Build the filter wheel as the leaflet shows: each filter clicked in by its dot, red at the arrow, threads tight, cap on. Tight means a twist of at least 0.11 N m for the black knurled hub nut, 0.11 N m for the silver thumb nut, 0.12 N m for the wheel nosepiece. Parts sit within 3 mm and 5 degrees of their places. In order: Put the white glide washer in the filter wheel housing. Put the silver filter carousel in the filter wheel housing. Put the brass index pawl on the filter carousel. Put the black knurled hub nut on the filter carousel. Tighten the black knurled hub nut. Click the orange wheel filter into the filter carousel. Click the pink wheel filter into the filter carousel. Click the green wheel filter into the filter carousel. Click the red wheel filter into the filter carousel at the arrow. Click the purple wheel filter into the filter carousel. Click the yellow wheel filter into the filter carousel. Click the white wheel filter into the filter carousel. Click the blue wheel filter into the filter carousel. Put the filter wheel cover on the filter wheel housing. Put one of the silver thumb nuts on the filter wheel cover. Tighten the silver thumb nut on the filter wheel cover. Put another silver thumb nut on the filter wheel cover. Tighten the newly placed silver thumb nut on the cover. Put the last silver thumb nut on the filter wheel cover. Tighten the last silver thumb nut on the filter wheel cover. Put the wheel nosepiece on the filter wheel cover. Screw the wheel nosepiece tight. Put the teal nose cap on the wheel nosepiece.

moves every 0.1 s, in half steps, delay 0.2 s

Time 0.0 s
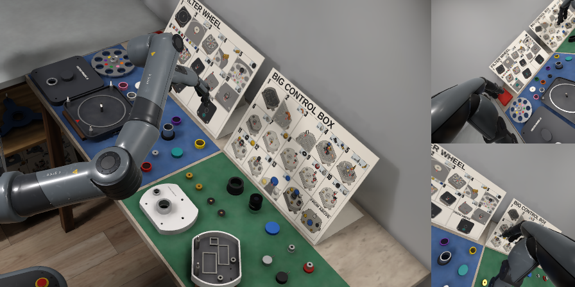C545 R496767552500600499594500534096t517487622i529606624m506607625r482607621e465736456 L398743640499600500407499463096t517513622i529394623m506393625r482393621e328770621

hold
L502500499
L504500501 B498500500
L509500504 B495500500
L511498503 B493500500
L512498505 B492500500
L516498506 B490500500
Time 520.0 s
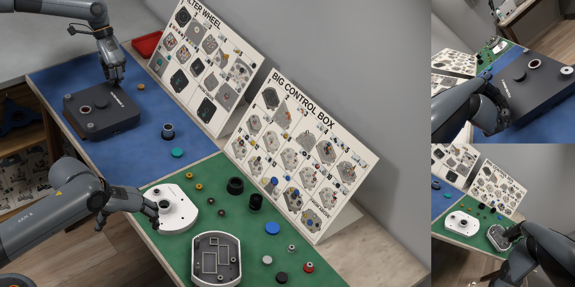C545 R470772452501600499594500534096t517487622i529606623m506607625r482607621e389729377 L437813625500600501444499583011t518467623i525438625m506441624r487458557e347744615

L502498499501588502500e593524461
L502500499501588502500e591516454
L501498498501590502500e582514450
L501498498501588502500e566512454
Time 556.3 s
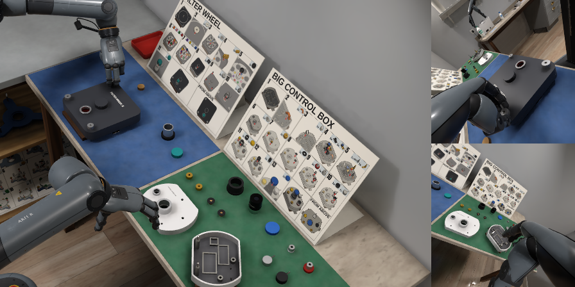C545 R470772452501600499594500534096t517487622i529606623m506607625r482607621e389730377 L437813625500600501470499595012t518466623i525437624m506438624r486458557e354746614

L503498495501588502500e588518452
L503498495501588502500e580512451
L503496495501590502500e562510454
L503496495501590502500e544500463
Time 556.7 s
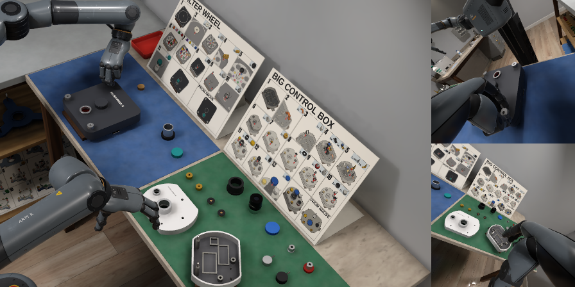C545 R470772452501600499594500534096t517487622i529606623m506607625r482607621e389730377 L437813625501600501535499594012t517466623i525437624m506438624r486458557e373750606

Re500502500 L501498496501582502500e527488476
L500498494500572500500e511484489
L500496494501558502500e499488496
L501496496501540502500
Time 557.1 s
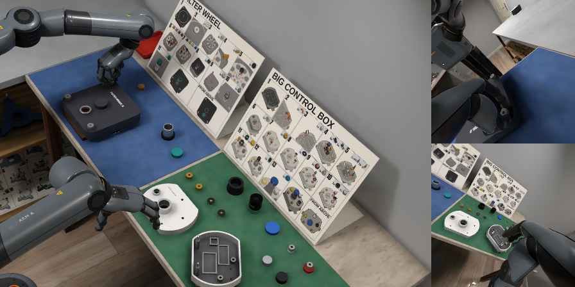C545 R470772452500600499594500534096t517487622i529606623m506607625r482607621e389728377 L438813625502600500583499555012t517466623i525438624m506438624r486458557e383750599

L499498496500524500500
L499496496500512500500
hold
hold
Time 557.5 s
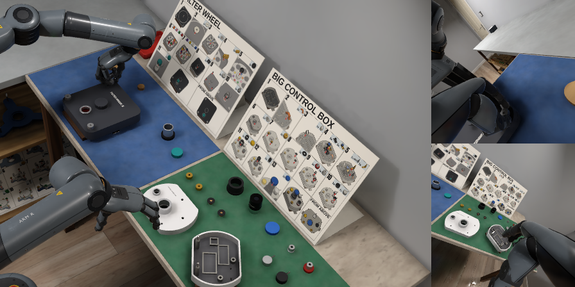C545 R470772452500600499594500534096t517487622i529606623m506607625r482607621e389730377 L438813625502600500595499532012t517466623i525438624m506438624r486458557e382748599

Lt500492497i500504499m500503499
Lt500497499i500502500m500501500
Lt500501500i500499500m500499500
Lt500501500i500499500
L499498498t500501500i500498500m500498500
Lt500502500i500497500m500497500
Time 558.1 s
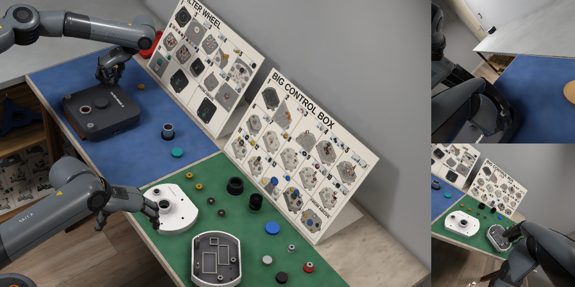C545 R470772452500600499594500534096t517487622i529606623m506607625r482607621e389730377 L438813624501600500595499531015t517468623i525437625m506437624r486458557e382748599

Lt500506500i500495500m500494500r500500501
Lt500507500m500496500r500501505
Lt500505500m500497500r500502506
Li500499500r500502507
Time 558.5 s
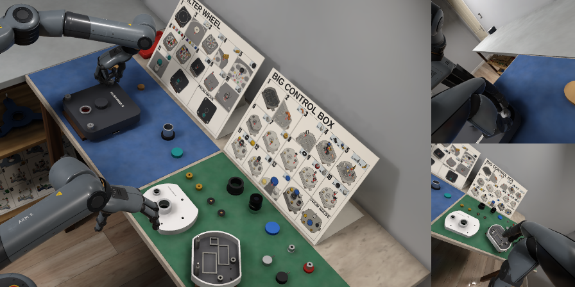C545 R470772452500600499594500534096t517487622i529606623m506607625r482607621e389730377 L438813624501600500595499531023t517472623i525433625m506433624r487458557e382748599

L500500500500498500500i500499500r500501505
L500500500500488500500
L500500500500474500500m500500501r500500502
L500500500500456500500
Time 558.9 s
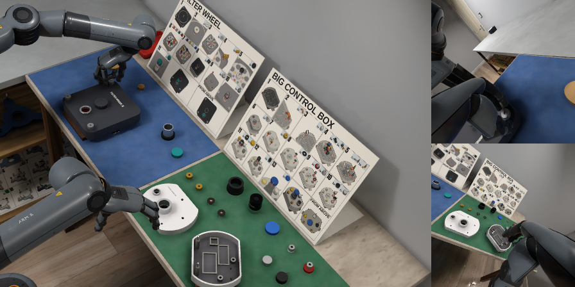C545 R470772452501600499594500534096t517487622i529606623m506607625r482607621e389730377 L438813624501600500595499532028t517476623i526431625m506431624r487460565e382748599

L500500500500440500500
L498500501500424500500e491500507
L496502501500412500500e473494522
L496500501500408500500e452488536
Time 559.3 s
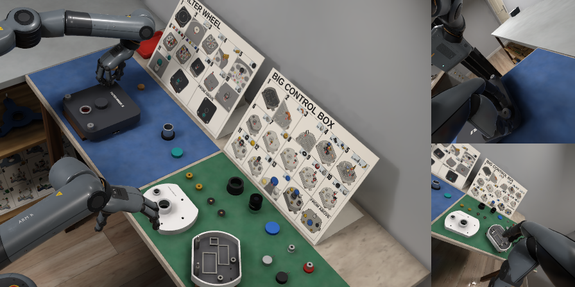C545 R470772452500600499594500534096t517487622i529606623m506607625r482607621e389730377 L438813624501600500576499565029t517476623i526430625m506431625r487460567e383751598

L499498502499406498500e434480546
L500496500499406498500e420474547
L498498499499404498500e410470548
L498500499499404498500e403466540
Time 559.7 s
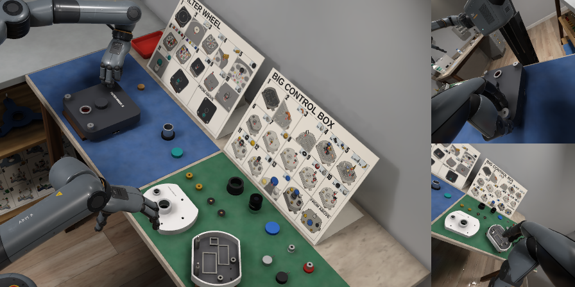C545 R470772452501600499594500534096t517487622i529606623m506607625r482607621e389730377 L438813625500600502517498599029t517476623i526430625m506431625r487460567e374748605

L498498501499406498500e402464529
L498498501499406498500e406466520
L498500499499406498500e408466511
L497500497499410498500e418470504
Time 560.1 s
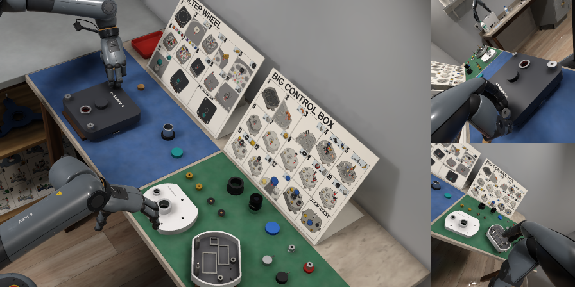C545 R470771452500600499594500534096t517487622i529606623m506607625r482607621e389730377 L437813625499600502448498585029t517476623i526430625m506431625r487460567e355741613

L498500499501412498500e429470499
L498500499501422498500e446472494
L499500496501434498500e462476492
L499502496499442498500
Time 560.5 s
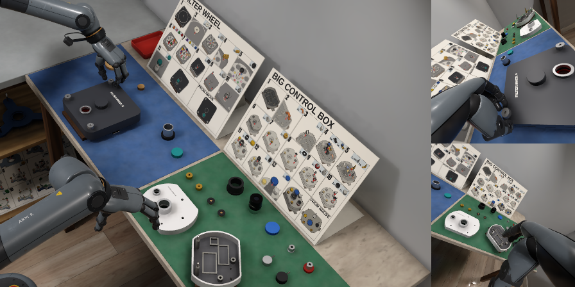C545 R470772452500600499594500534096t517487622i529606623m506607625r482607621e389729377 L437813625498600501406498534029t517476623i526430625m506431625r487460567e338734614

L501500496499444498500e475502499
L501502496500444500500e476516505
L499502496501442498500e481522507
L499500498501436498500e491520507
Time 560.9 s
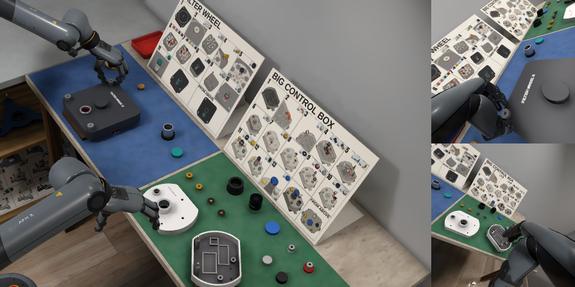C545 R470772452500600499594500534096t517487622i529606623m506607625r482607621e389730377 L437813624498600500401498490029t517476623i526430625m506431625r487460567e331731613

L499500498500424500500
L502502499500412500500
L504502499502406499500
L504502499502408499500
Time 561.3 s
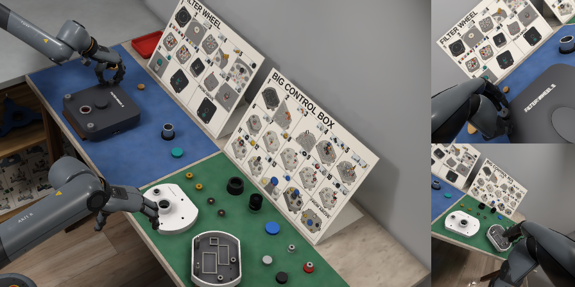C545 R469772452501600499594500534096t517487622i529606623m506607625r482607621e389729377 L436813623498600499419498441029t517476623i526430625m506431625r487460567e330735614

L502500499502418499500e567496494
L500500500500434500500
L500498500501454502500
L500500500501470502500
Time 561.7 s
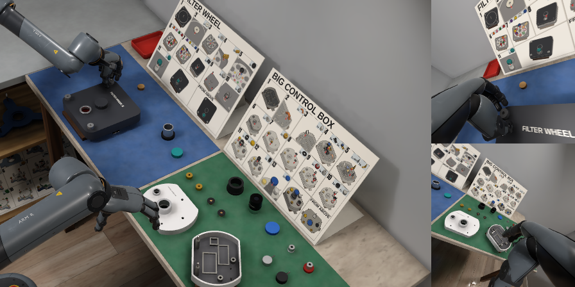C545 R470772452501600499594500534096t517487622i529606623m506607625r482607621e389730377 L437814623500600499470499405029t517476623i526430625m506431625r487460567e342736614

hold
hold
hold
L498498499500500500500m500501500
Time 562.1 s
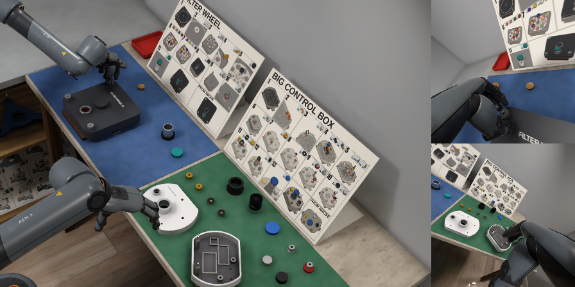C545 R470772452501600499594500534096t517487622i529606623m506607625r482607621e389730377 L437814623500600499488499401029t517476623i526430625m506431625r487460567e348736613

L498496499t500494499i500503499m500504499r500500499
Lt500499500i500502500m500503500r500499500
Lt500497500i500504500m500505500r500500501
Lt500498500m500505500r500500501
Lt500497501i500504500m500505500
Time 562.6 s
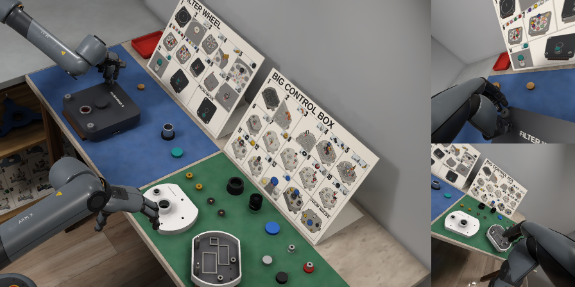C545 R470772452501600499594500534096t517487622i529606623m506607625r482607621e389730377 L437813623500600499488499401023t517473623i525432624m506434624r487460566e348736613

Lt500497500i500504500m500505500
Lt500497500i500504500m500505500
Lt500496500i500505500m500500499
Lt500496500i500499500m500499499
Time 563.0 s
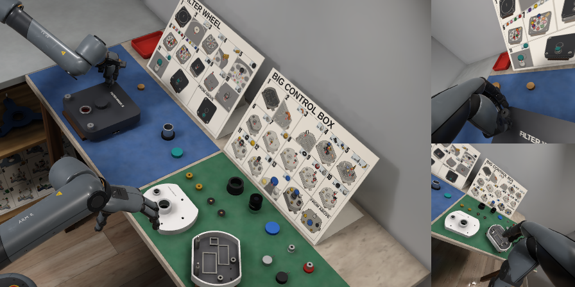C545 R470772452500600499594500534096t517487622i529606623m506607625r482607621e389730377 L437813623500600499488499401016t517471624i525436625m506439625r487460567e348736613

Lt501487496i499507497m500508496r500500498
Lt503476491i499513495m500515494r500500497
Lt503475489i499515495m500516493r500500497
L502500499500502500500t503475490i499515495r500500497
L502500499500512500500t504473488i499516494m500515493r500500497
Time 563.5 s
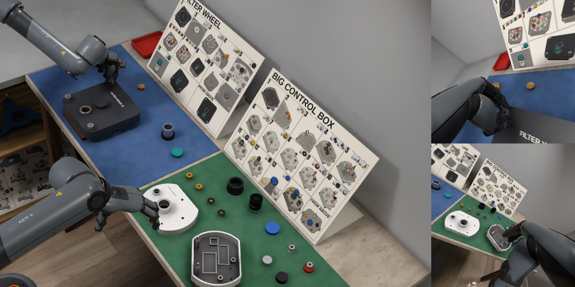C545 R470772452500600499594500534096t517487622i529606623m506607625r482607621e389730377 L437813623500600499488499401011t517467623i525438624m506441624r487460565e348736613

L500500500500526500500t504470487i499517494m500515493r500500497
L500500500500544500500t505467484i498519493m500517492r500500497
L501500502500560500500t505466483i498519492m500517491r500500497
L502498501498576501500i498520492
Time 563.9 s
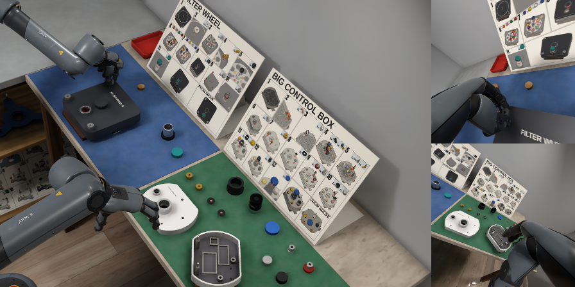C545 R470772452501600499594500534096t517487622i529606623m506607625r482607621e389730377 L437813623499600500479499402009t517467623i525439624m506443624r487460561e345736613

L502498501498588501500t505464482m500517491r500499498e440496500
L502498499499592498500e448494498
L501500498499590498500t505464481i498520491r500499499e462494498
L502500499500580500500
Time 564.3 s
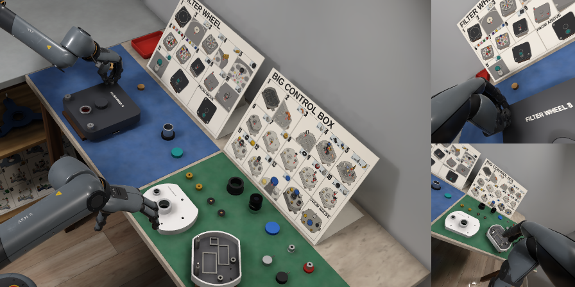C545 R469771452501600499594500534096t517487622i529606623m506607625r482607621e389730377 L437813624498600499431498428009t517467623i525439624m506443624r487459558e333736614

L502498499500570500500r500499499
L504498499500564500500
L504500499500562500500
L502500499500562500500
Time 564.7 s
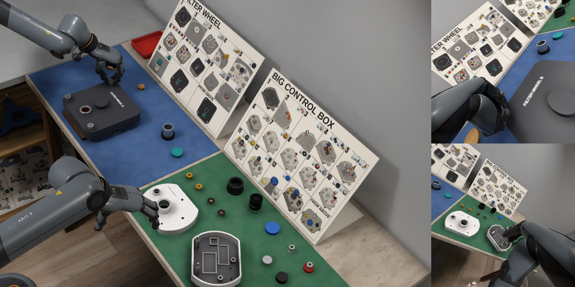C545 R470772452501600499594500534096t517487622i529606623m506607625r482607621e389729377 L436813624499600500402499481009t517466623i525439624m506444624r487458557e329735614

L502500499501566502500e528520505
L502500499501576502500e541532507
L502498499501586502500
L501498498500590500500
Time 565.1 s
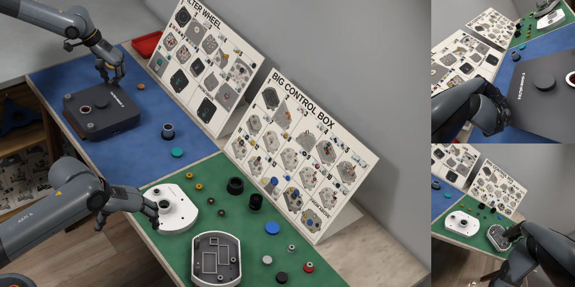C545 R469772452501600499594500534096t517487622i529606623m506607625r482607621e389729377 L437813625499600501404499527008t517466623i525439624m506444624r486458557e333736614

L501498498500590500500
L501498498499584502500
L499500498501572502500e577522487
L499498498501552502500
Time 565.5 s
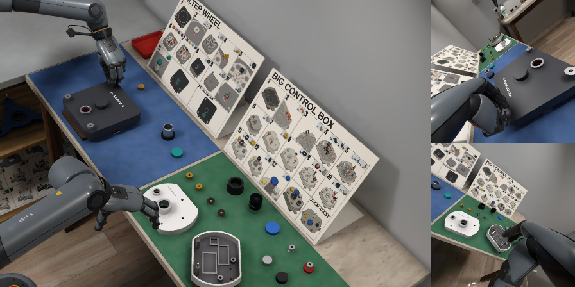C545 R470771452501600499594500534096t517487622i529606623m506607625r482607621e389730377 L437813625501600501440500580008t517466623i525439624m506444624r486458557e346743615

L498498499501536502500
L498498499501524502500
L498498499501520502500
L499498498502518501500
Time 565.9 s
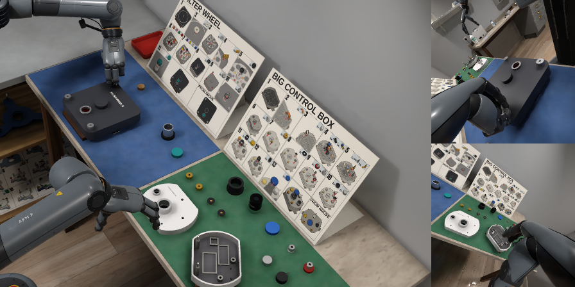C545 R470772452500600499594500534096t517487622i529606623m506607625r482607621e389730377 L438813625501600500477500597008t517466623i525439624m506444624r486458557e358747612

L499496498502516501500
L499496498501516502500
L498496499501516502500
L498496499501516502500t505465482i498522491m500515492
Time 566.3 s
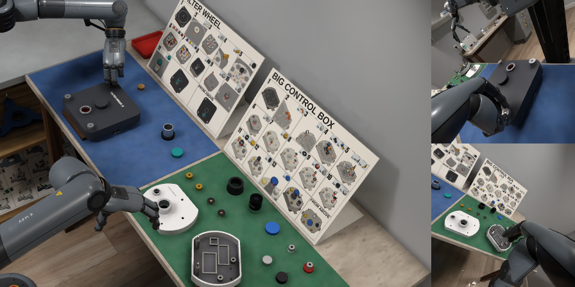C545 R470772452501600499594500534096t517487622i529606623m506607625r482607621e389730377 L438813625501600501490499599008t517466622i525438624m506444624r486458557e363749611

L497498497502518501500
L497498497502518499500
L498498499500516500500
L498498499501516502500
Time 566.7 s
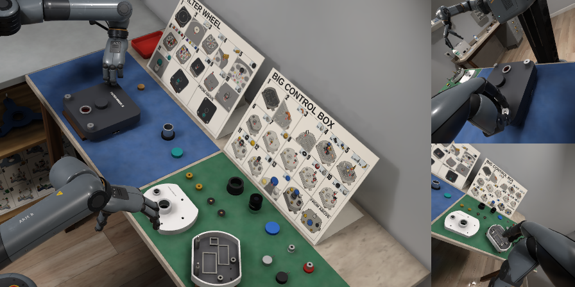C545 R470772452500600499594500534096t517487622i529606623m506607625r482607621e389730377 L438813625500600501502499600008t518466623i525438624m506445624r486458557e366750609

L498498499501516502500
L498498499500516500500
L498496499500516500500
L498498499502518499500
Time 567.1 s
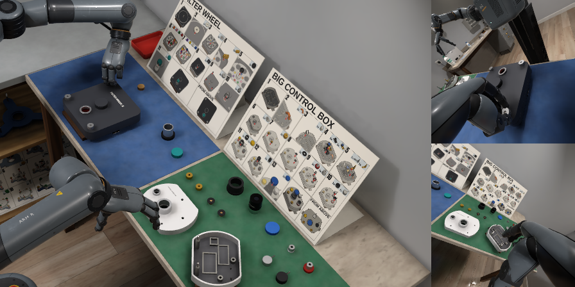C545 R470772452500600499594500534096t517487622i529606623m506607625r482607621e389730377 L438813625500600500514500599008t519466623i525438624m506445624r486458557e370751608

L498498499502516501500
L496498499501512502500e512494490
L496498499500508500500
L496498499500506500500t502465482m500513493
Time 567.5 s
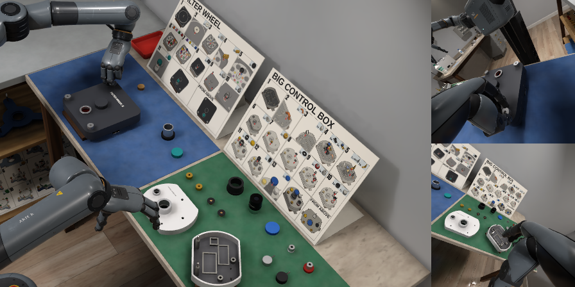C545 R470772452500600499594500534096t517487622i529606623m506607625r482607621e389730377 L438813625501600501526499597008t519466623i525438625m506445624r486458557e373752606

L496496501500506500500
L496496501502506501500
L498498499502506501500
L496498499500506500500
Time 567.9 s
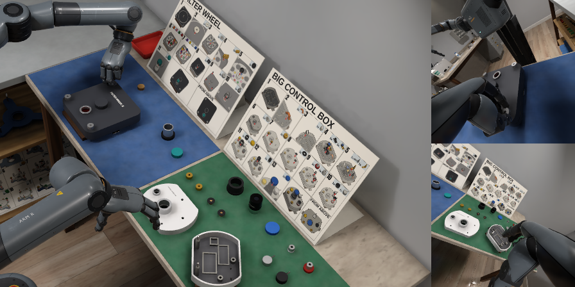C545 R470772452500600499594500534096t517487622i529606623m506607625r482607621e389729377 L438813625501600500531500595008t519466623i525438625m506445624r486458557e375751605

L496498501500506500500
L498498499500506500500
L498498499502506499500
L498498499502506499500
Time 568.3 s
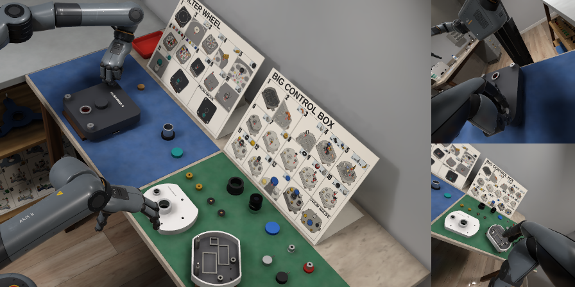C545 R470772452500600499594500534096t517487622i529606623m506607625r482607621e389729377 L438813625501600500535500594008t519466623i525438625m506446624r486458557e376751604

L498496501501506502500
L496496501501506502500
L496498499502506499500t501465482i498523490m500512493
L496496499502506499500
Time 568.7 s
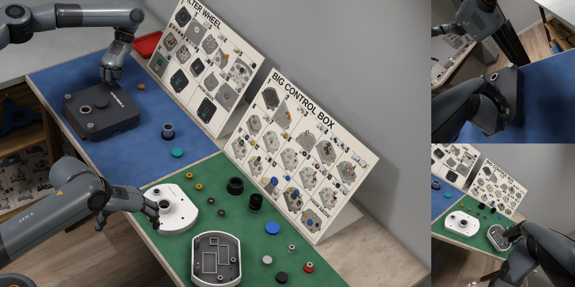C545 R470772452500600499594500534096t517487622i529606623m506607625r482607621e389729377 L438813625501600500538500592008t519466623i525438625m506446624r486458557e377752604

L496496501500506500500
L498496501500506500500
L498496499500506500500
L498496499501506502500
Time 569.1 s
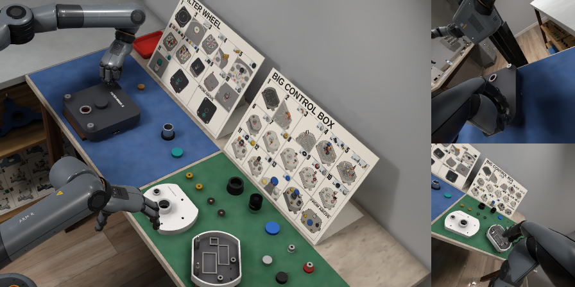C545 R470772452500600499594500534096t517487622i529606623m506607625r482607621e389729377 L438813625501600500542499591008t518466622i525438625m506445624r486458557e377752603

L498496499502506501500
L498496499502506499500
L498496499500506500500
L496498501500506500500
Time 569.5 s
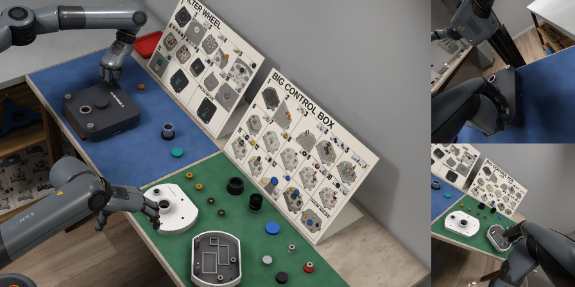C545 R470772452500600499594500534096t517487622i529606623m506607625r482607621e389729377 L438813624500600500546499589008t518466622i525438625m506445624r486458557e378752603

L498498501500506500500t508467483
L497502503502510499500t511474487i498523491m500515492
L497504505500514500500m500516491
L498504507501516502500m500516491
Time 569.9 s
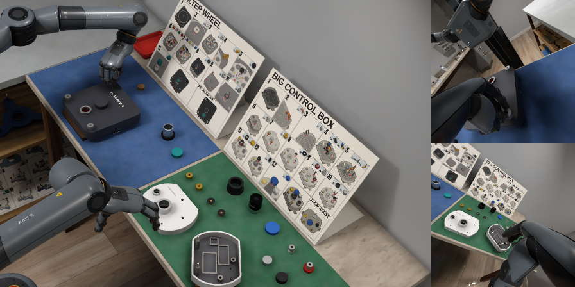C545 R470772451501600499594500534096t517487622i529606623m506607625r482607621e389729377 L438813624501600500550499587000t510455618i525440624m506448623r486458557e379752602

L498504507501516502500t511472485i498523490m500517490e512496490
Re500504500 L496504507502516501500e509496493
L496506507502516499500
L496506507500512500500i498523490
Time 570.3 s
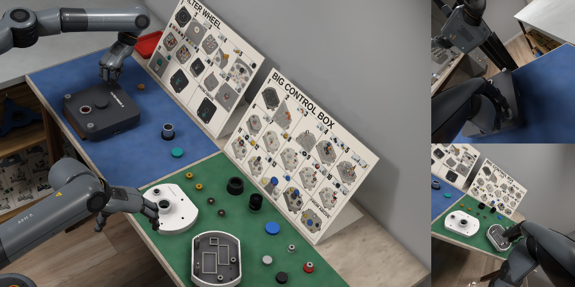C545 R470772451500600499594500534096t517487622i529606623m506607625r482607621e389728377 L438812623501600500559500581000t511456619i525440625m506449623r486458557e380752601

L498506509501506502500t511470483
L498508509501504502500m500516490
L498508509502506499500i498523490
L498508509502506499500
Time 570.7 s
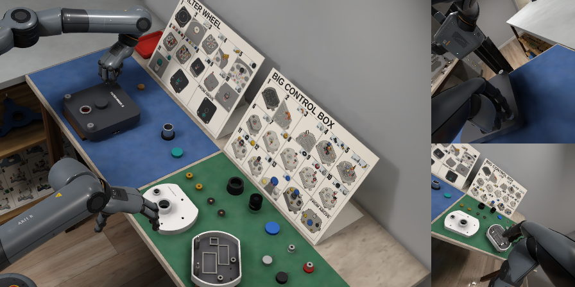C545 R470772451501600500594500534096t517487622i529606623m506607625r482607621e389729376 L438812623501600500566499575000t511456620i525441625m506450623r486458557e381752600

L496508509501506502500
L497508511501506502500
hold
L497508511502504499500t509471485i498522491m500516491
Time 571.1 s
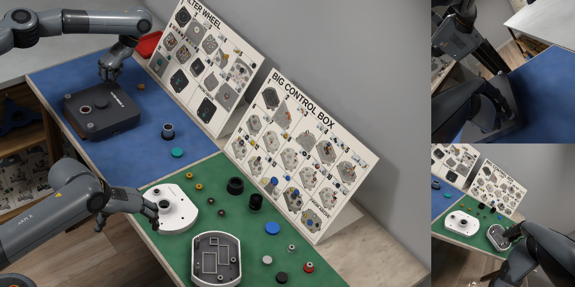C545 R470772451501600500594500534096t517487622i529606623m506607625r482607621e389729376 L438812623501600500569500572000t512457620i525441625m506450623r486458557e382752599

L497510511502506499500t508475488i498520492m500513492
L497510511502506499500t508479491i499518494m500511494r500500501
L497510511500506500500t507484494i499515495m500509495
L499510511500506500500t507488496i499513496m500507497r500500502
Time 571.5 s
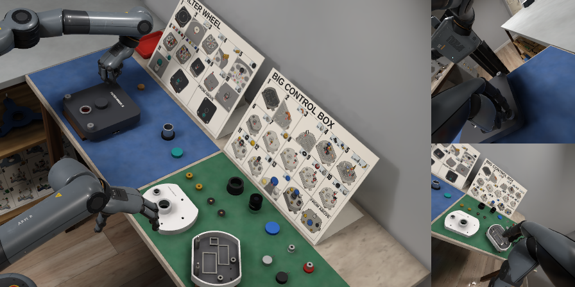C545 R470772451501600500594500534096t517487622i529606623m506607625r482607621e389729376 L438812623501600500572499570000t512457621i525441625m506450624r486458557e382752599

L499510513502504501500i499513495m500507496r500501502e509498493
L497510511502504501500t505492497i499511496m500506497r500501502e505496496
L497510511500506500500r500501502e502500499
L497510513500506500500t505497499i499508497m500503498e502502499
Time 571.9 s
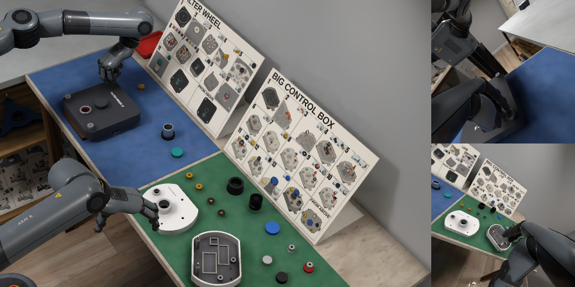C545 R469772451501600500594500534096t517487622i529606623m506607625r482607621e389730376 L438812623501600500575499566000t512457621i525441626m506450624r487458559e383751599

L497510511502506501500t504499500i499507498m500502499r500500502e504500499
L497510511502508501500e503500497
L499510511502512499500r500500502e504500499
Re498496501 L499512511502516499500e503498497
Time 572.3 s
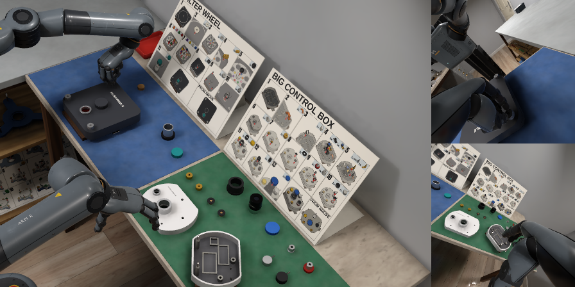C545 R469772451501600499594500534096t517487622i529606623m506607625r482607621e389730376 L438812623501600500578500563000t512459621i525440626m506449624r487459561e383750598

L499512511500516500500
L501512510500516500500
L500512508502516501500
L500512508502516501500
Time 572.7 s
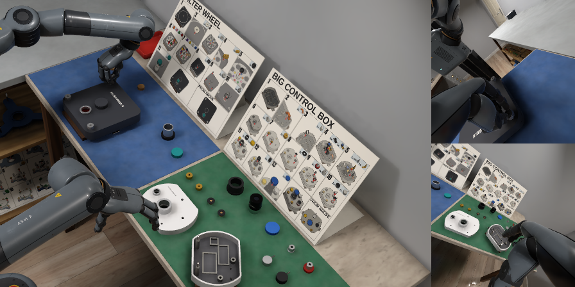C545 R469772451500600500594500534096t517487622i529606623m506607625r482607621e389730377 L438812623501600500584499554000t513459622i525440626m506449624r487459563e383749598

L501512510500516500500
L501512510500514500500
L500512508502516499500
L500512508502516499500
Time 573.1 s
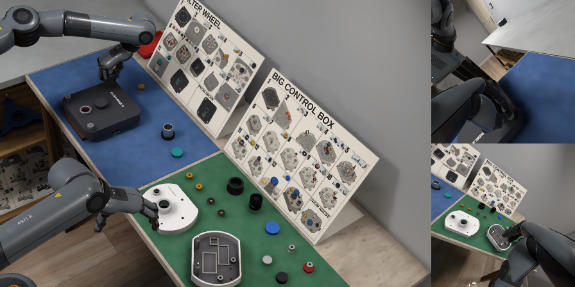C545 R469772451501600500594500534096t517487622i529606623m506607625r482607621e389730377 L438812623501600500590499543000t514459622i525440626m506450624r487459563e383749598

L502514508500514500500
L502514508500510500500t501498500r500501501
hold
Lt503498500
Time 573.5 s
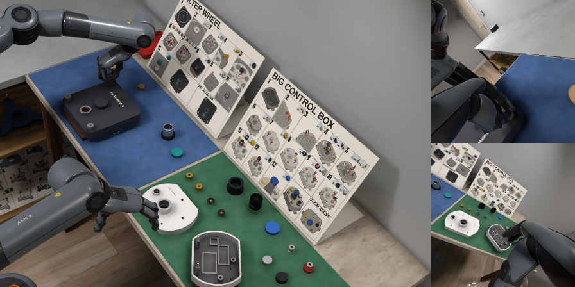C545 R469771451501600500594500534096t517487622i529606623m506607625r482607621e389730377 L438811623501600500594499533000t514460622i525440626m506450624r487459563e382748599

hold
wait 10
L502508508
L504504507i500506498m500501499
L504500507t501499500i500502500m500501500e505494495
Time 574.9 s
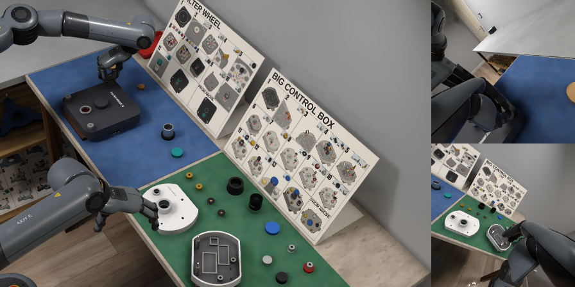C545 R469771451501600500594500534096t517487622i529606623m506607625r482607621e389730377 L438811623501600500595499531000t514459622i525440626m506450624r487460564e382748599

L502498506t499501500i500499500m500499500e505490496
L502498506t499502500i500498500
Lt499503500i500498500m500499499
Lt499503500i500498500m500498499
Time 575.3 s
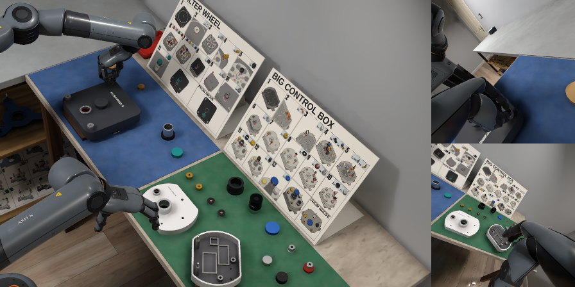C545 R470772451501600499594500534096t517487622i529606623m506607625r482607621e389730377 L438811623501600500595499531000t515459622i525439626m506449625r487460564e383747598

Lt500507500i500495499m500493499
Lt501513501i501491499m500483500r500500502
Lt502513501i501490498m500480500
Li500496499m500488500r500500502
